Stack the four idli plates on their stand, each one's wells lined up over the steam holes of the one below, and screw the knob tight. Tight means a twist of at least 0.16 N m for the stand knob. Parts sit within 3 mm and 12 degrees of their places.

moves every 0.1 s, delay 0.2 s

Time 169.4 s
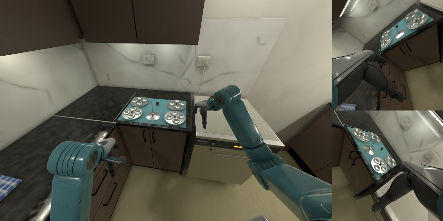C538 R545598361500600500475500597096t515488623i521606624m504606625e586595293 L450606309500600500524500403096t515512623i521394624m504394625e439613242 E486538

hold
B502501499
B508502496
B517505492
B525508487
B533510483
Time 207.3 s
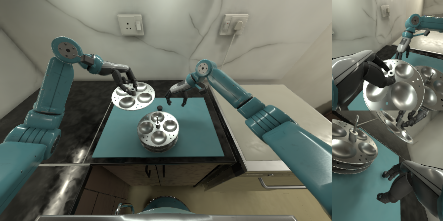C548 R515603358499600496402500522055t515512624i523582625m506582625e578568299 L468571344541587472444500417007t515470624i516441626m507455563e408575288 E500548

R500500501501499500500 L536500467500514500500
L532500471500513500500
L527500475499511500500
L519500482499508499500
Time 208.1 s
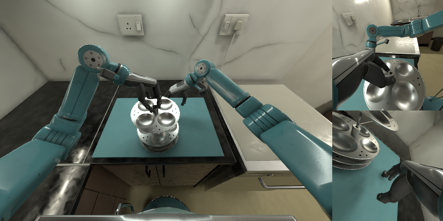C548 R514604359500600500401500517055t515512624i523582625m506582625e576567299 L492572321530587460420500440007t516470624i516441626m507455563e418579290 E500548

hold
hold
hold
hold
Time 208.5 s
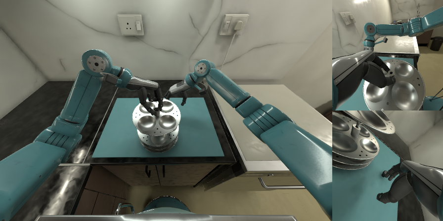C548 R514604359500600500401500517055t515512624i523582625m506582625e577567299 L492575320530587460420500440007t516470624i516441626m507455563e418581289 E500548

L499502501e503504497
L499505501501500499500e502506496
L500507500
L500507501
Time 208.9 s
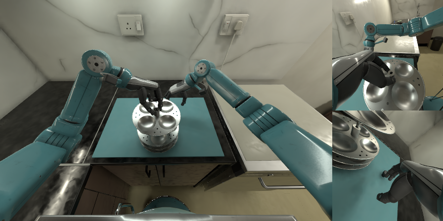C548 R514604359500600500402500517055t515512624i523582625m506582625e576567299 L492575320530587460420500440007t516470624i516441626m507455563e419581289 E500548

L500507500
L500507500
L500508500
L500509500
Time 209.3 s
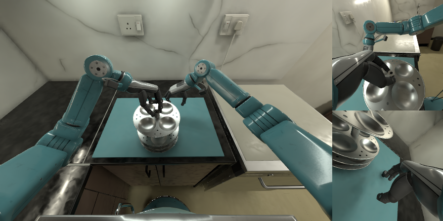C548 R514604359500600500401500517055t515512624i523582625m506582625e576567299 L492578320531587461420502440007t516470624i516441626m507455563e419583287 E500548

L500506500
hold
hold
R493501501 L500504500
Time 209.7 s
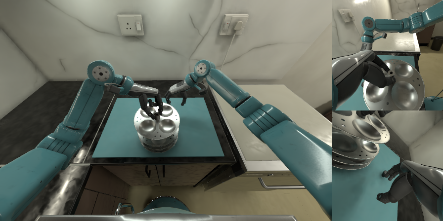C548 R514604359500600500402500517055t515512624i523582625m506582625e576567299 L492581320531587461420502441007t516470624i516441626m507455563e418585285 E500548

R485502503 L500508500
R472503506 L499513500
R461504509 L499514500
R456508509 L500513500
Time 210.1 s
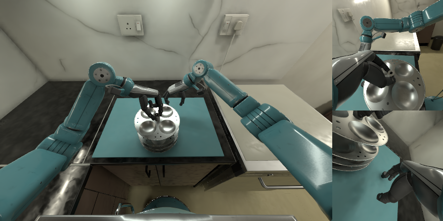C548 R511604360500600500402500517055t515512624i523582625m506582625e574567300 L492583320531587461420502441007t516470624i516441626m507455563e418586285 E500548

R460512509 L500509500
R474514506e471489502
R489513503e488493501
R498509501e498498500
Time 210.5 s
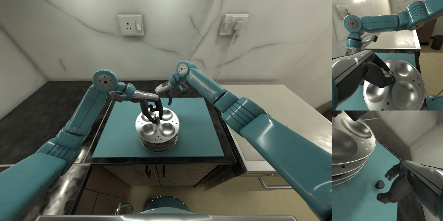C548 R495608363500600500401500517055t515512624i523582625m506582625e556563302 L492589320531587461420501441007t516470624i516441626m507455563e418588282 E500548

Re501499500
hold
hold
L500500500
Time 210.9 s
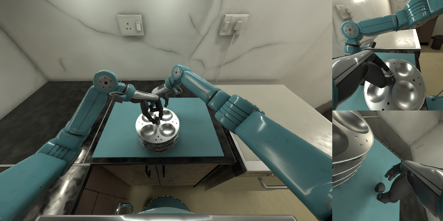C548 R492612364500600500401500517055t515512624i523582625m506582625e553561303 L492589320531587461420502441007t516470624i516441626m507455563e417588282 E500548

hold
hold
R501505500t500506500i500495500m500495500 Lt500492498i501507498
R501511499 L499499501t499500500i500501500
R500514499i500495500m500495500 L496496506t500501500i500499500
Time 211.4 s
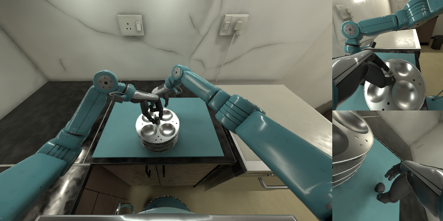C548 R492612364500600500402500517053t515513624i523581625m506581625e553561303 L492589321531587461420502440008t516470624i516440626m507455563e417588282 E500548

R500513500t500504500i500495500m500495500e498500500 L490492511500499500500t500502500i500499500
R500510500t500504500i500495500m500495500e499498501 L478488517501496499500t501502500i500498500
R500506501i500495500m500495500e499498500 L466487520502493497500t500506500i499491500m500501504
Rt500504500i500495500m500495500e499499500 L456492517503489496500t500510500i500487500
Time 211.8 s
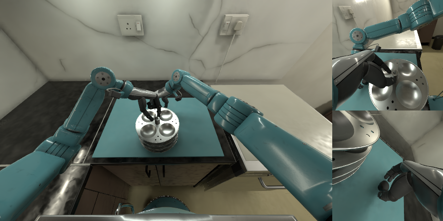C548 R492617364500600500401500517041t515519624i523575625m506575625e552562302 L489587324531587461420502440010t515472625i516439626m507455563e417587283 E500548

Rt500504500i500495500m500495500 L451498511504485495500t500508500m500502505
Rt500504500i500495500m500495500 L449500507505483495500t500504500m499500506
Rt500504500i500495500m500495500 L451502506506483496500m499500506
Rt500504500i500495500m500495500 L458508503506483496500m499499505
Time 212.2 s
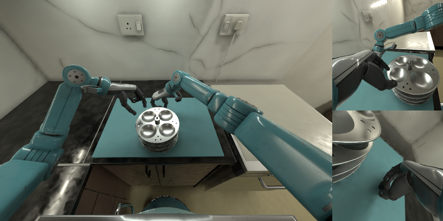C548 R492618364500600500401500517031t515523624i523569625m506568625e552561302 L471584331543586473433510426024t516481625i515427626m507457568e406586278 E500548

Rt500501500i500499500m500499500 L468515499507484495500m500500503
Rt500506499i500497499m500498499 L482525493509485495500e497524450
Rt501512497i499495498m500496498 L494534488511486495500
Rt501515496i499493498m500494497 L501537485511487495500
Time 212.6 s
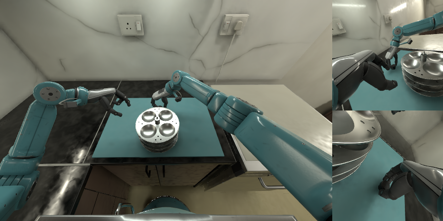C548 R492618364500600500401500517028t515524625i524566626m506566626e552561302 L455588332553584493454522414025t516481625i516426626m506457574e396591261 E500548

L502536484511488496500
Rt501515496i499492498m500492497 L502528488509491497500
L501518492505494499500
L501509496502497500500
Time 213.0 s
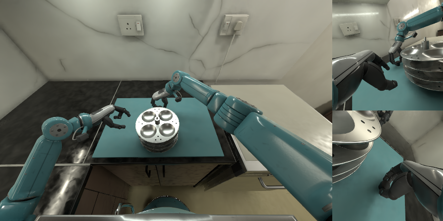C548 R492618364500600500401500517025t516526624i524566625m506566625e552561302 L455603327558580517472539412025t516481625i516426626m506457574e401602237 E500548

L501504499501499500500
hold
hold
hold
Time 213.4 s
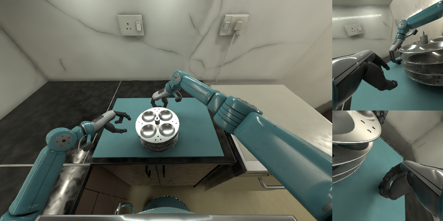C548 R492618364500600500401500517025t516526624i524565625m507566625e552561302 L455606326558579523476542413025t516481625i516426626m506457574e404604229 E500548

R500493500
R500485500e509492504
R501471500e513486506
R501459500500499500500
R500451499500493500500
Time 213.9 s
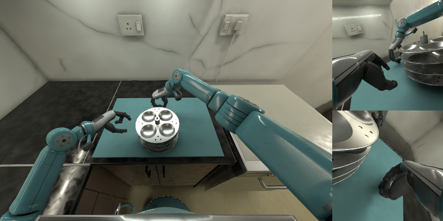C548 R492615364500600500401500517025t516526624i524565625m507566625e553560303 L455606326558579522476542413025t516481625i516426626m506457574e404604229 E500548

R500449499499488500500
R499448498499489500500
R499449494500493500500
R500454482500490500500
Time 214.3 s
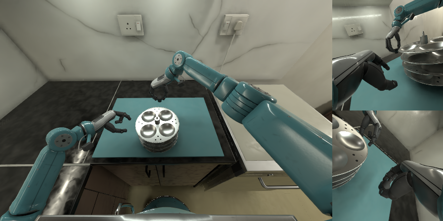C548 R492596364500600500400500508025t516526624i524565625m507566625e554550305 L455606326558579522476542413025t516481625i516426626m506457574e404604229 E500548

R501463469500484500500
R501478458499481500500e524499501
R501491451499480500500e526506500
R501498447499480500500e524511499
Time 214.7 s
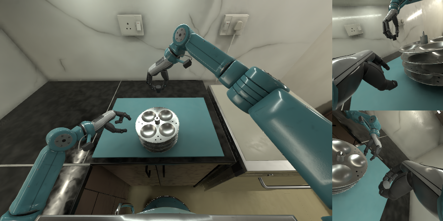C548 R492577357500600501400500491025t516526624i524565625m507566625e557542306 L455606326558579522476542413025t516481625i516426626m506457574e404604229 E500548

R501500446499480500500
R501501449499480500500
R501501453499480500500
R500502465499480500500
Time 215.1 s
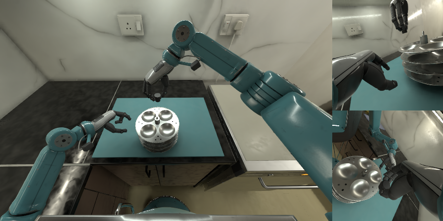C548 R492574335500600501407500463025t516526624i524565625m507566625e567546306 L455606326558579522476542413025t516481625i516426626m506457574e404604229 E500548

R500501478499478500500
R499502489499471500500
R499502496499464500500e470482503
R499502499499460499500e467468502
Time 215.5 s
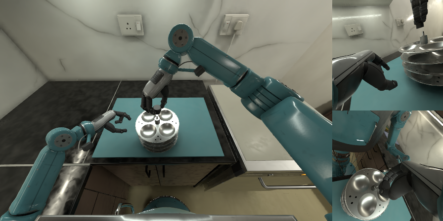C548 R493574320500600501422500437025t516526624i524565625m507566625e568549306 L455606326558579522476542413025t516481625i516426626m506457574e404604229 E500548

R500502500500461499500e467466500
R500502500500471500500e473475499
R500501501500483500500e484484498
R500501500500492500500
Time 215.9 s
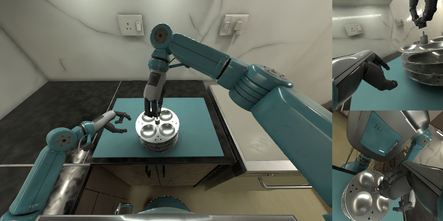C548 R493575319500600500467500406025t516526624i524565625m507566625e555539306 L455606326558579522476542413025t516481625i516426626m506457574e404604229 E500548

R500501500e498494499
Re501493499
hold
hold
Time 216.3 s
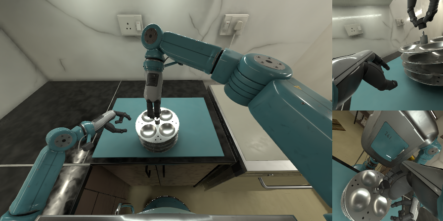C548 R493575319500600499483499401025t516526624i524565625m507566625e550534305 L455606326558579522476542413025t516481625i516426626m506457574e404604229 E500548

hold
R499503500
R499507499
R499508499
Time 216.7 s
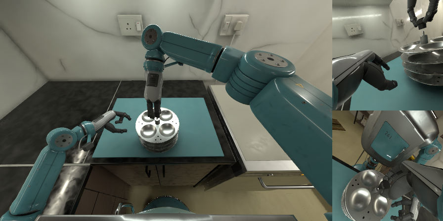C548 R493576319500600500483500402025t516526624i524565625m507566625e550533305 L455606326558579522476542413025t516481625i516426626m506457574e404604229 E500548

R500506500
R500506500
R500506500
R500504500
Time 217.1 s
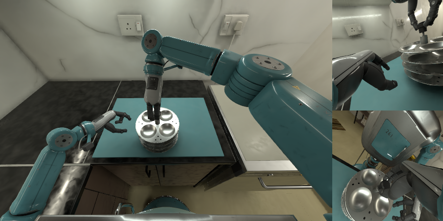C548 R492579319500600500483500402025t516526624i524565625m507566625e550535306 L455606326558579522476542413025t516481625i516426626m506457574e404604229 E500548

R500502500
hold
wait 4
R499501501500512500500
R499501501500525500500e527499502
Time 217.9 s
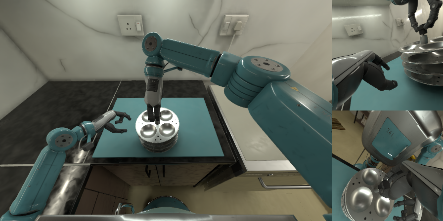C548 R492580319500600500483500402025t516526624i524565625m507566625e551536306 L455606326558579522476542413025t516481625i516426626m506457574e404604229 E500548

R500501501501538500500
R500501501501547500500
R500501501500551501500e553495496
R500501501499552501500
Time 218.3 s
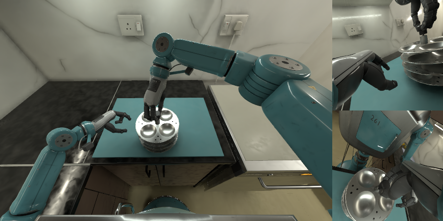C548 R492580319501600501445501417025t516526624i524565625m507566625e560536307 L455606326558579522476542413025t516481625i516426626m506457574e404604229 E500548

R500501501500553501500
R500501501500552501500e534472488
R500501501500546501500e520462488
R500501501500540501500e506457488
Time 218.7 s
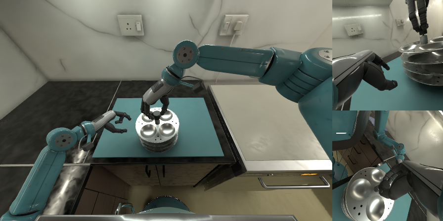C548 R492580319501600501403501478025t516526624i524565625m507566625e580531304 L455606326558579522476542413025t516481625i516426626m506457574e404604229 E500548

R501501501500537501500
R501501501500536501500m499493498e493468491
R501501500499536500500e492491499
R501501500499539500500e491509506
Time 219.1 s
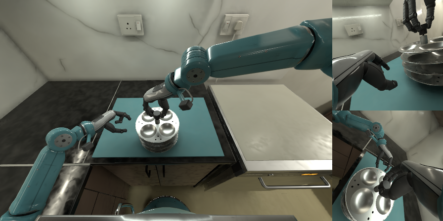C548 R492580319500600501406500535025t516526624i524565625m507566625e584514299 L455606326558579522476542413025t516481625i516426626m506457574e404604229 E500548

R501501501500545500500e482508508
R500501501500550500500 L500500500
R500501501500552500500
R501501500500553500500
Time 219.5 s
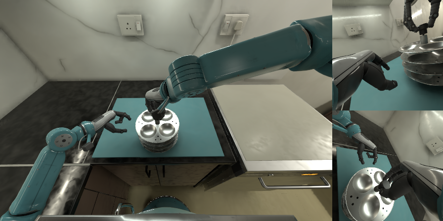C548 R492580319500600500443500582025t516526624i524565625m506566625e580513300 L455606325558579522476542413025t516481625i516426626m506457574e404604229 E500548

R501501500500553499500e450495501
R500501500500552499500
R500501500500552499500e456521504
R500501500500552499500e463533505
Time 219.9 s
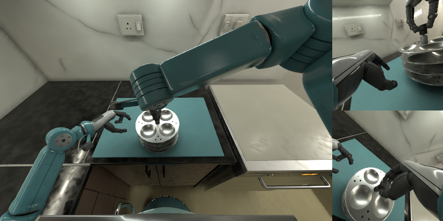C548 R493580319499600500516500599025t515525624i524565625m506565625e561511301 L455606326558579522476542413025t516481625i516426626m506457574e404605229 E500548

R501501500499552500500
R500501499499550500500
R500501499499545499500e471507494
R500501499499535499500e479498493
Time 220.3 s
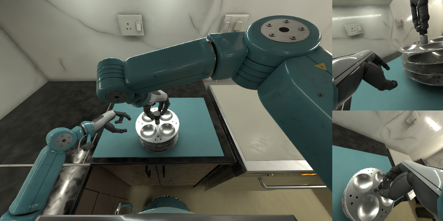C548 R493580320499600500579500561025t515525624i524565625m506565625e545520303 L455606326558579522476542413025t516481625i516426626m506457574e404604229 E500548

R500500499500518500500t503515497m500494498
hold
hold
R499501500500500500500
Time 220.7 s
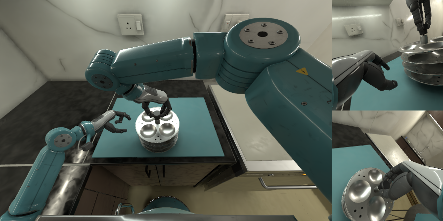C548 R493579319500600500597500524025t515525624i524565625m506565625e537521300 L455606325558579522476542413025t516481625i516426626m506457574e404604229 E500548

hold
hold
Rt501509498i499495499m500496499
R500500500500497500500t500502500i500499500m500499500
R500500500500488500500t500499500i500501500m500501500
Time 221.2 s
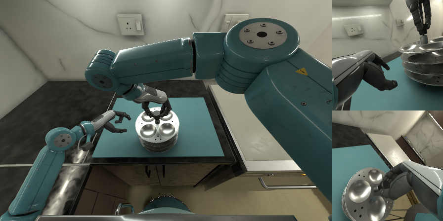C548 R493579319500600500597500524025t515525624i524565625m506565625e537521300 L455606325558579522476542413025t516481625i516426626m506457574e404604229 E500548

R500500500500476500500t500499500i500501500m500501500
R500500500500463500500t500498500i500502500m500502500
R500500500499454500500t500498500i500502500m500503500e528496507
R500500500500450500500t500496500i500503500m500504500
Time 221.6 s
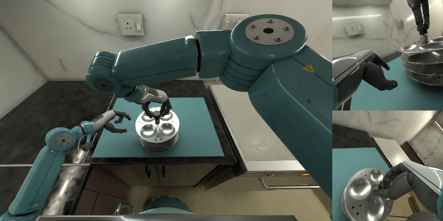C548 R493579319500600500591500541028t516524625i524567626m506567626e539519300 L455606325558579522476542413025t516481625i516426626m506457574e404604229 E500548

R500500500500449500500t500498500
R500499499500448500500i500503500m500502500
R500499499500449500500t500501500e547498502
R500500500499449500500
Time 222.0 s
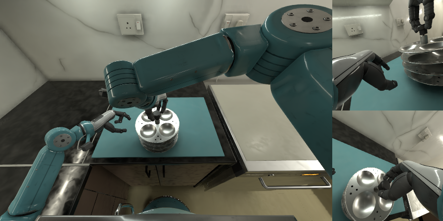C548 R492579319500600500542500591035t516521625i524570626m506571626e553517303 L455605325558579522476542413025t516481625i516426626m506457574e404604229 E500548

R501500500499449500500e549505497
R501501500499449500500
R501500501500449501500
R501500500499452501500e531511494
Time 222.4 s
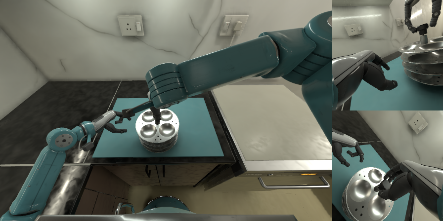C548 R492580319501600500468500595035t516521625i524572626m506571626e572518303 L455606326558579522476542413025t516481625i516426626m506457574e404604229 E500548

R501500501499456501500
R500500502499458501500
R500500502499458501500
R500500501500458500500e494518505
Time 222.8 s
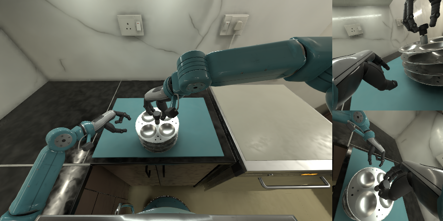C548 R493580319501600501414500551035t516521625i524572626m506571626e586523301 L455606326558579522476542413025t516481625i516426626m506457574e404604229 E500548

R500500500500455500500
R499500500500452500500
R500500501500449500500
R500500501500448500500e457511509
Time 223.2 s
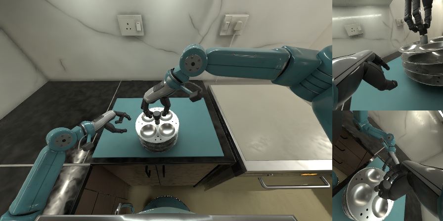C548 R493579319500600500400500491035t516522625i524572626m506571626e585531303 L455606326558579522476542413025t516481625i516426626m506457574e404604229 E500548

R500500500500448500500
R499500500501449500500
R500500500501454499500
R500500500501461499500e457490498
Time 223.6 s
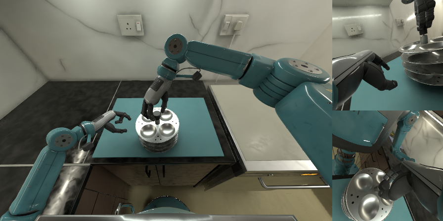C548 R493579319499600499433499425035t516522625i524572626m506571626e568537306 L455606326558579522476542413025t516481625i516426626m506457574e404604229 E500548

R500500500501477499500
R500500501501492499500
hold
R501500500
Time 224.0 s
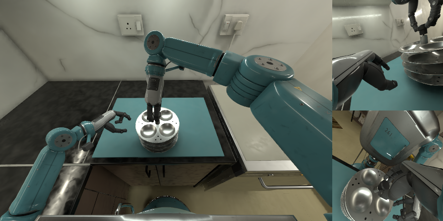C548 R493579319499600499481499402035t516522625i524572626m506571626e552535306 L455606326558579522476542413025t516481625i516426626m506457574e404604229 E500548

hold
hold
Rt499504500i500496500m500497500
R500500500500503499500t499506500i500494500m500494500
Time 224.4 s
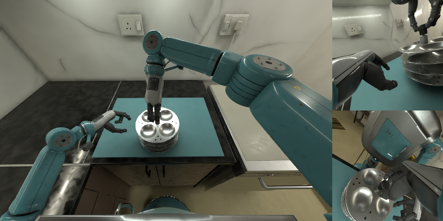C548 R493579319499600500482500402035t516522625i524572626m506571626e551535306 L455606326558579522476542413025t516481625i516426626m506457574e404604229 E500548

R500501500500516499500i500494500
R500501500500531500500t500503499i500497499m500498499
R501500500500544501500t502512497i499494498m500495497e549499501
R501500501500552500500t503520494i498491497m500491496
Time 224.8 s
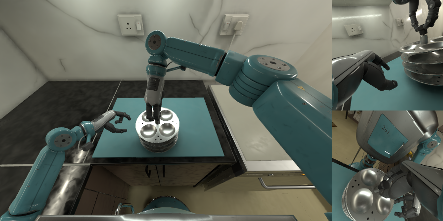C548 R493579319500600500467500406027t514525625i524567626m506568626e554536306 L455606326558579522476542413025t516481625i516426626m506457574e404604229 E500548

R500500500500556500500t503521494i498490497m500490496
R500500500500556501500t503521493i498489497m500489496e549485490
R500500500500551501500
R500500500500546501500e524464488
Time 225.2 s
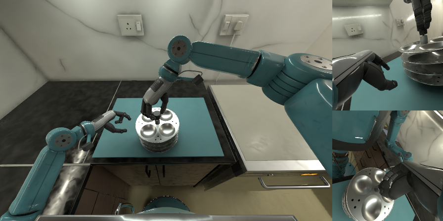C548 R493579319501600500411501454024t515527624i524566625m506567625e574535305 L455606326558579522476542413025t516481625i516426626m506457574e404604229 E500548

R500500500500543501500t502520494
R500499500500540501500
R500500500500537501500
R500500500500537500500t501518495i499490497m500491497e491480496
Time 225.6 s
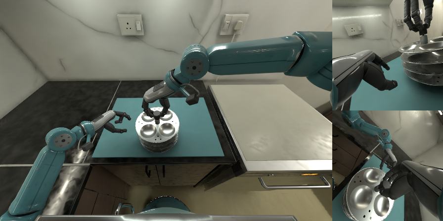C548 R493579319500600500402500519024t515528624i524566625m506567625e586520300 L455606325558579522476542413025t516481625i516426626m506457574e404604229 E500548

R500500500500541500500e489505505
R499500501500545500500t501516495i498491497e483510509
R500500501500550500500i498492498m499492497
R499500501500554500500
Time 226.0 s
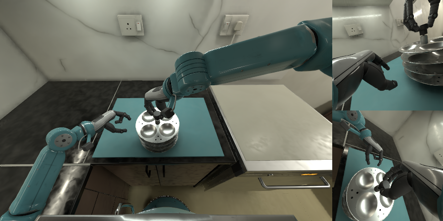C548 R493579319500600500428500569024t515528624i525566625m507567625e583513299 L455606326558579522476542413025t516481625i516426626m506457574e404604229 E500548

R499500501500556500500t502517495i498491498m499491497e448492503
R500500502500557500500t502518495
R500500501501557500500
R500500501501557500500e455522504
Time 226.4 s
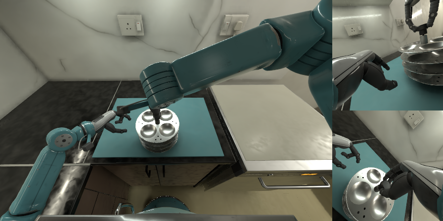C548 R492579319500600500498500600024t515527624i524566625m506567625e566512302 L455606326558579522476542413025t516481625i516426626m506457574e404604229 E500548

R500500501500557500500
R501501501499556500500
R500501500499550499500t502518495i499492498m500493498e470512495
R500500500499542499500e475502493
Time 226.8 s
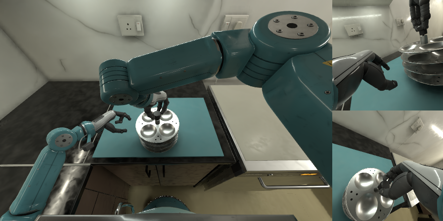C548 R492580320500600500572500569024t515527624i524566625m506566625e547519303 L455607326558579522476542413025t516481625i516426626m506457574e404604229 E500548

R500500500500527500500t502517496i499493498m500494498
Rt501516496
hold
R501500500500500500500t501515496i499493498
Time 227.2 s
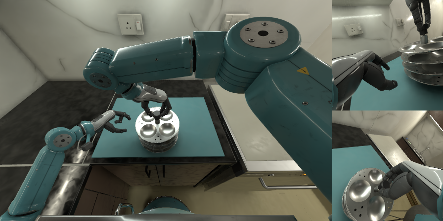C548 R492579319500600500597500525024t515527624i524566625m506567625e537520300 L455605325558579522476542413025t516481625i516426626m506457574e404604229 E500548

Rt501514496i499494498
Rt501512497i499495498m500495498
Rt500505499i500498499m500498499
R500500500500499500500t500499500i500500501m500501500
R500500500500490500500i500501500m500501500e505495500
R500500500500478500500t500499500i500502500m500502500
R500501500500465500500t500498500i500503500m500502500
